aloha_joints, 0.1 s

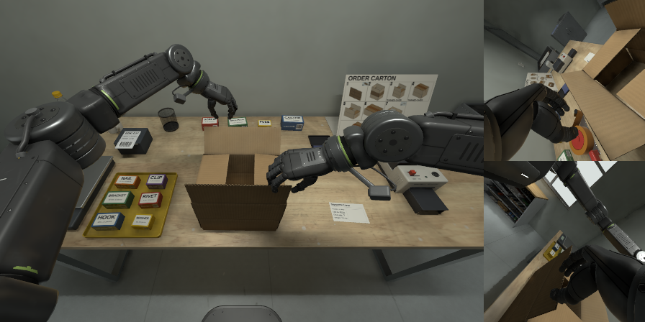R joints 112 66 -111 135 117 -37 -36, 358 -92 1194, 10 21 -97, -1 98 21, 31, tips 13 15 105, 18 58 105, 3 58 105, -10 58 102, -23 59 92. L joints 89 22 -84 55 116 -65 -67, 648 58 1173, 19 -5 -98, 1 100 -5, 29, tips 13 -16 105, 18 -58 105, 4 -58 105, -10 -58 102, -23 -75 92. Torso joints 872. Base. Head 0 49. Camera 133 -1 1539, 66 0 -75, 0 -100 0
[1.549, 0.385, -1.465, 0.964, 2.031, -1.141, -1.170, 0.36, 0.013, -0.016, 0.105, 0.018, -0.058, 0.105, 0.004, -0.058, 0.105, -0.010, -0.058, 0.102, -0.023, -0.075, 0.092, 1.963, 1.147, -1.941, 2.365, 2.042, -0.648, -0.630, 0.38, 0.013, 0.015, 0.105, 0.018, 0.058, 0.105, 0.003, 0.058, 0.105, -0.010, 0.058, 0.102, -0.023, 0.059, 0.092, 0.872, 0.000, 0.000, 0.000, 0.000, 0.849]

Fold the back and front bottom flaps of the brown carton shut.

[1.536, 0.310, -1.459, 0.847, 2.029, -1.147, -1.219, 0.25, 0.012, -0.021, 0.105, 0.018, -0.053, 0.105, 0.004, -0.053, 0.105, -0.010, -0.053, 0.102, -0.023, -0.075, 0.091, 1.996, 1.031, -2.011, 2.439, 1.855, -0.513, -0.392, 0.27, 0.013, 0.020, 0.105, 0.018, 0.052, 0.105, 0.003, 0.053, 0.105, -0.010, 0.053, 0.102, -0.023, 0.054, 0.092, 0.871, 0.000, 0.000, 0.000, -0.002, 0.849]
